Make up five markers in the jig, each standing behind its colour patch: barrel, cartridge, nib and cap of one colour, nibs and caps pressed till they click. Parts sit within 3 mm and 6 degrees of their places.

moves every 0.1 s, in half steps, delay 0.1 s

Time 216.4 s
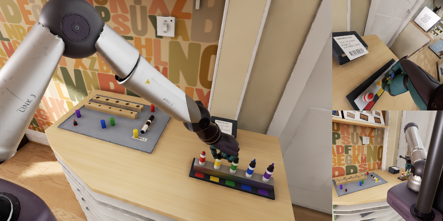C536 R550633365499599510600500507004t516532624i516558625m507544565r490542558l479541553e463520337

Rt501510497
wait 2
R498496500t501506498i501494498
R498492500t500501500i500499500
R498478500t500498500i500502500
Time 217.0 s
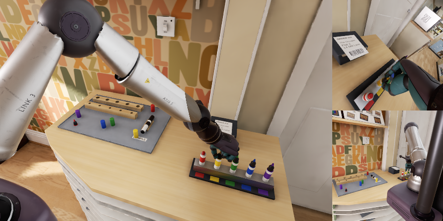C536 R550632365499600510600501507004t516532624i516558626m507545563r490543556l478542551e462520337

R498462498t500496500i500504500
R498444498t500492500i499509500m500500502r500499502l500499501
R498434498t499491500i499512500m500501504r500498504
R498438500t499495500i499508500m500500505l500498505
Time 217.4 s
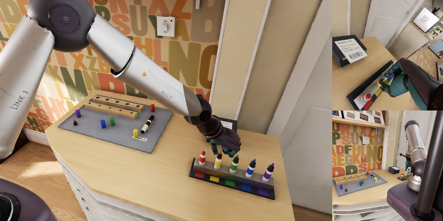C536 R550625365499599510600500507014t516526624i515565626m507545564r490542557l478541552e460517335

R498452500m499498507r500497504l500499504
R498472498r500498503l501498504
Rr500499503l501499503
Rm500500502
